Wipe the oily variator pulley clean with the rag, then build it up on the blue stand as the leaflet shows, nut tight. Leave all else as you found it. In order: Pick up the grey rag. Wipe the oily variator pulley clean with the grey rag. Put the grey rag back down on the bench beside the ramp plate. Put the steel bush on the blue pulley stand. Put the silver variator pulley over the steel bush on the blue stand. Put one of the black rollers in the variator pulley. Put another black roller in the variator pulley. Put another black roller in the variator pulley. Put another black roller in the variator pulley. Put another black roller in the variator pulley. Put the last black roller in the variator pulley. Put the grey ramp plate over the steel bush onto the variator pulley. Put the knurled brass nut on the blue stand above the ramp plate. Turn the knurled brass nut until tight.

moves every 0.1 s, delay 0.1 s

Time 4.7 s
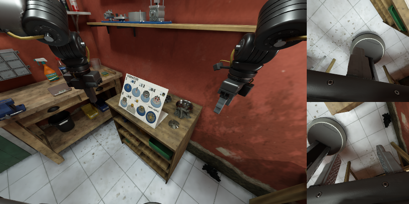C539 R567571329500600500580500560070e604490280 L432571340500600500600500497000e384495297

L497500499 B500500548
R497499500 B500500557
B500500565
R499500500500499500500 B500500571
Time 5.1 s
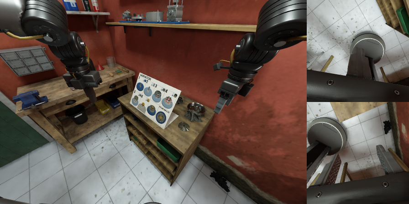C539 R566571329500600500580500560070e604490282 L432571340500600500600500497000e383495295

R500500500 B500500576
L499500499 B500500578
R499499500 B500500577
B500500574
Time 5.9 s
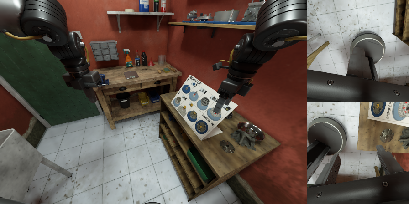C539 R566571329500600500579500561070e604490281 L431571340501600500600499497000e384495296

B500500529
B500500517
R502500499500501500500 L503499500 B502500505
B509500500
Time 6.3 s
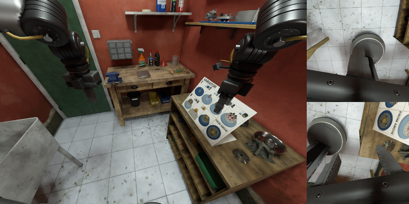C539 R567571329500600500579500561070e606490279 L432571340501600500600499497000e386495298

L502500501 B521500499
B533500499
B543500498
B551500498
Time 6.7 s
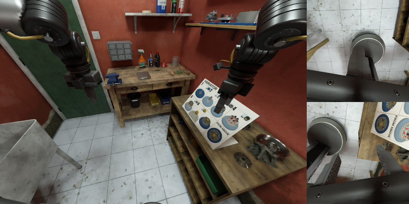C539 R567571329500600501580499560070e606491283 L432571340500600500600500497000e386495302

B558500499
B563500499
B566500499
B567500498
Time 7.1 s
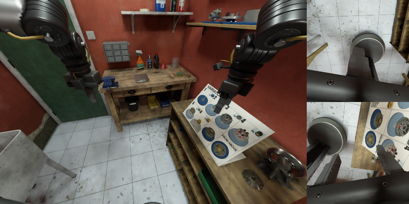C539 R567571329500600500580500560070e606490283 L432571340500600500600500497000e386495302

B566500499
B562500499
B556500499
B549500499
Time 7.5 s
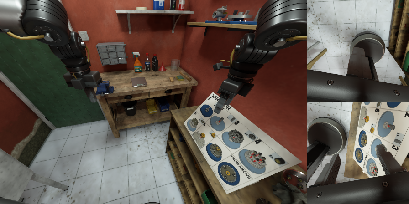C539 R567571328500600500580500560070e606490281 L432571340500600500600500497000e386495300

B539500499
B529500499
B517500500
B506500499
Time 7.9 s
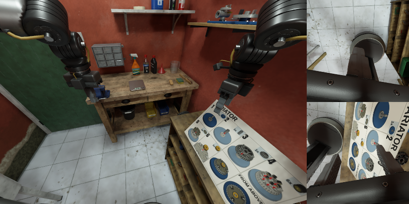C539 R567571328500600500580500560070e605490279 L432571340500600499600500497000e385495297

L499498496 B501500496
B499500489
B499500481
B500500474
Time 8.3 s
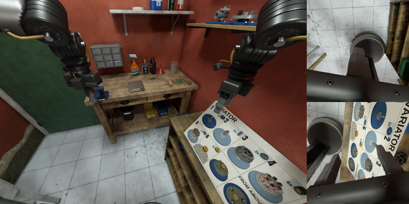C539 R567571329500600500580499560070e606490279 L432571340501600500600499497000e387495300

R502501501 L502500502 B500500467
L502500501 B500500460
B500500454
R501499498 B500500448
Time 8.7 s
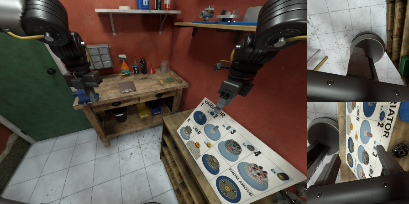C539 R567571328500600500580500560070e607490277 L432571340500600500600500497000e387495300

B500500443
B500500438
R501500500 L501500500 B500500433
B500500428
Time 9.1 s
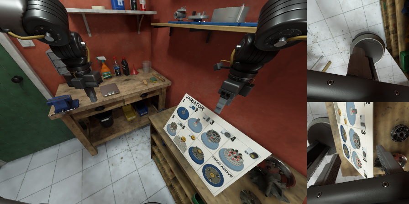C539 R567571328500600500580500560070e607490276 L432571340500600500600500497000e388495301

B500500425
R501500499 L501499500 B500500421
B500500419
L500500500500501500500 B500500416
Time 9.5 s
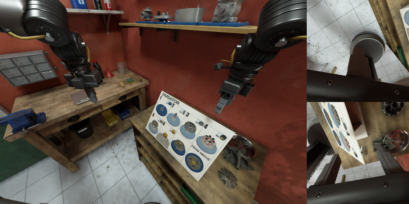C539 R567571328500600500580500560070e608490275 L432571340500600500600500497000e389495302

B500500415
B500500414
B500500414
B500500413
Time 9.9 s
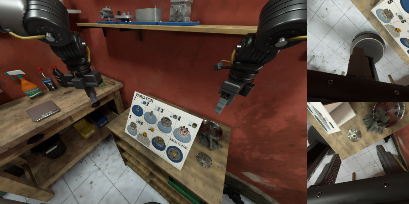C539 R567571328500600500580500560070e608490275 L432571340500600500600500496000e389495302

B500500415
B500500418
B500500418
B500500422
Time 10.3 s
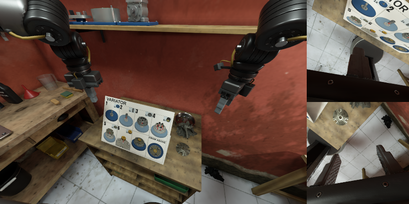C539 R567571328500600500580500560070e608490275 L432571340500600500600500496000e388495301

B500500424
B500500429
B500500434
B500500438
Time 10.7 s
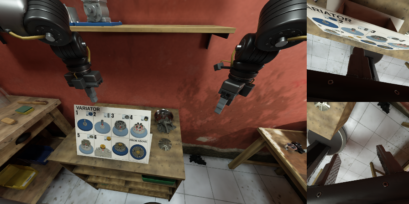C539 R567571328500600500580500560070e606490279 L432571340500600500600500496000e386495298

B500500444
B500500450
L499500499 B500500455
R499500500 B500500461
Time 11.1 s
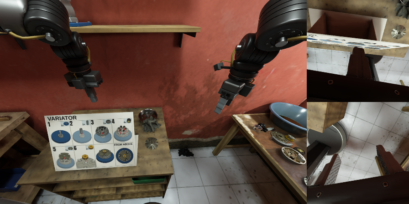C539 R567571328500600500580500560070e607491277 L432571340500600500600500496000e387495300

B500500468
B500500475
R499499500 B500500483
R498499500 L498500499500499500500 B500500490
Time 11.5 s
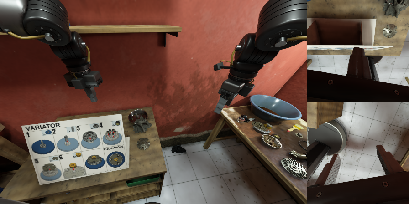C539 R567571328500600500580500560070e606491278 L432571340500600500600500496000e386495299

hold
hold
hold
hold
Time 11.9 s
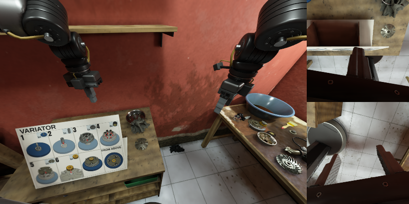C539 R567571329500600500580500560070e606490279 L432571340500600500600500497000e386495298

hold
R493505502501500501500 L503505504502500498523
R484512505503500502500 L506512508503501496500
R471522509504499504500 L509521515505501492500
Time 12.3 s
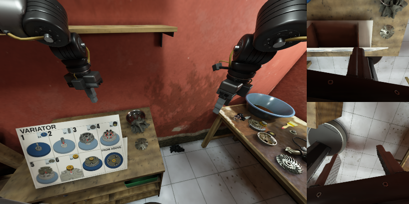C539 R564573329499600502580500560070e605492281 L433573341503600502600497496004e384497299

R461530513506499505500 L512528521508501490500
R453537515508498506500e489520527 L515535526509502487500
R448540516509499507500e485522530 L517539529510502486500e478544516
R445541516509499508500e481525532 L516541532507501485500e482546518
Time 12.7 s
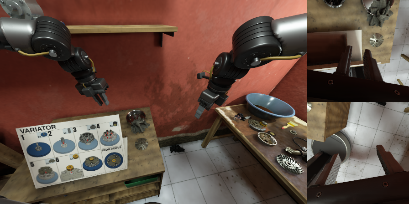C539 R547587335492599511579500561070e601499291 L439586351518597512598482493023e377509304

R445541516509499508500e477528533 L514541534503500486500
R445541516509498508500e474530533 L511541536497499488500
R445541516509498508500e471533532 L508541536492498490500e509538527
R445542517510498508500e468535530 L504540536487498492500e519536531
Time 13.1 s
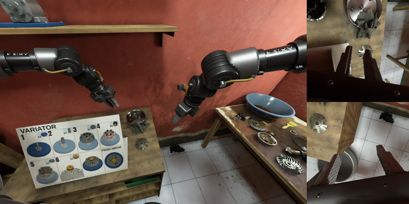C539 R525603341481596522578500563070e590511305 L444603364534594510594466495023e377525313

R446541517510499508500e467537527 L500541536485499494500
R446541517510499508500e465539525 L498541535488501497500
R446541516509499508500e464542523 L497542533492502499500
R448540516509498507500e465543519 L496541530499504501500
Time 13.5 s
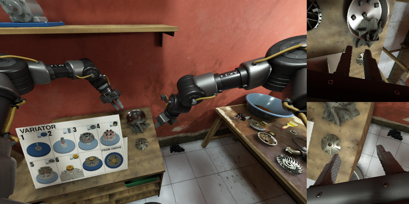C539 R503620347471590533577501564070e576526315 L443619378539592493592461501023e391536326

R450537515509498507500e466543515 L495541527503506502500e526530518
R457531513508499506500e471537510 L495537521506506503500
R467524510507499505500e479529506 L497531516505504502500
R480515506 L500522509504502501500
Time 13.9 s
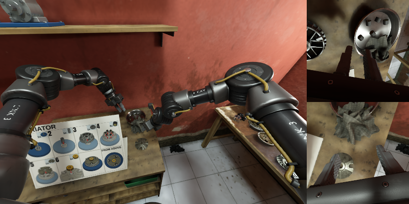C539 R486633353464583541575500566070e564541319 L441634387536593495593463492023e400546331

R490508503503500502500 L503514503502501501500
L503506500
R499501500
hold
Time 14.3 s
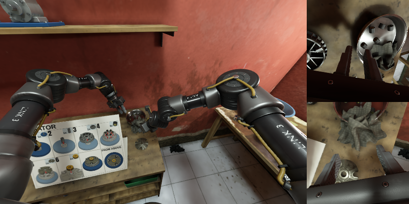C539 R483635354462582543575500566070e562544320 L442637388535593496593464491023e401548333

hold
R497506504 L502505499
R493513509 L504511499
R489521513 L506516499
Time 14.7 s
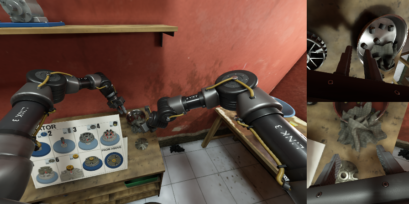C539 R481637355462582543575500566070e560546320 L443639388535593496593464491023e401550333

R487525516 L505517500
R487525515e482520500 L505516500
R489522513500500500500e485520500 L504514499
R490519511e490523499 L505511498
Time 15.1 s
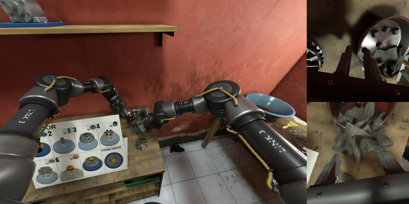C539 R476647361462582543575500566070e554555320 L445646388535593496593464491023e403554333

R491520510e494527499 L504509499
R493516509e492520498 L504507500
R495513506e495515498 L503508500
R497505504
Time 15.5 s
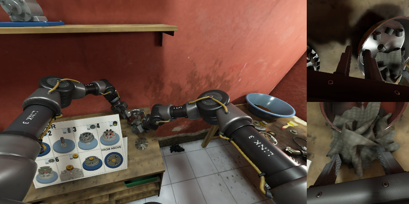C539 R473654365462582543575500566070e551564319 L446650388536593496593464491023e405557334

hold
L500500499
R500500500500500500490 L500500500500500500477
R500500500500500500490 L500500500
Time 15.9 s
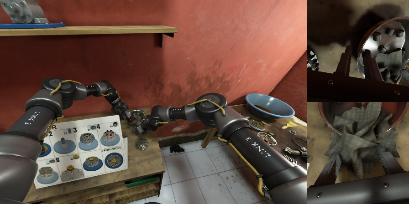C539 R473655365462582543575500566070e551565319 L446651388535593496593464491019e405557334

R500500500500500500490
R500500499500500500490
R499500499500500500490
R499500500500500500490
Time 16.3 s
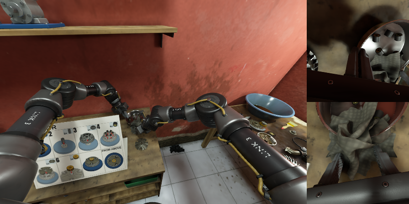C539 R473655365462582543575500566050e551565319 L446650388536593496593464491003e405557334

R500500500500500500490
R500500500500500500490
R500500500500500500490
R500500500500500500490
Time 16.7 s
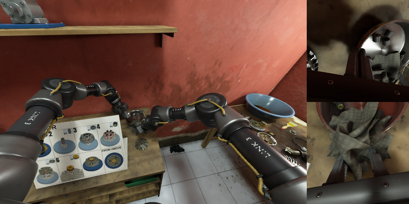C539 R473655365462582543575500566030e551565319 L446650388536593496593464491003e405557334

R500500500500500500490
R500500500500500500490
R500500500500500500490
R500500500500500500490
